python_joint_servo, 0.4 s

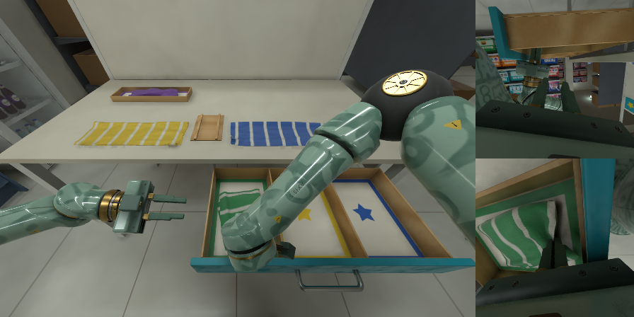R joints 119 1 -125 127 -137 77 21, 378 -17 713, 26 0 -97, -97 0 -26, 3. L joints 66 76 -76 124 -34 39 -127, 419 140 829, 7 -97 -23, 96 0 29, 26. Torso joints 160. Base. Head 0 46. Camera 234 0 1191, 70 0 -72, 0 -100 0
right.servo_j([2.083, 0.020, -2.175, 2.217, -2.396, 1.347, 0.365])
right.gripper.move(0.003)
left.servo_j([1.144, 1.319, -1.330, 2.169, -0.593, 0.689, -2.225])
left.gripper.move(0.026)
torso.move(0.160)
base.move(0.000, 0.000, 0.000)
head.move(-0.001, 0.797)

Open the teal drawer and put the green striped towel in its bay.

right.servo_j([2.079, 0.034, -2.169, 2.211, -2.368, 1.333, 0.340])
right.gripper.move(0.022)
left.servo_j([1.145, 1.319, -1.330, 2.173, -0.594, 0.686, -2.221])
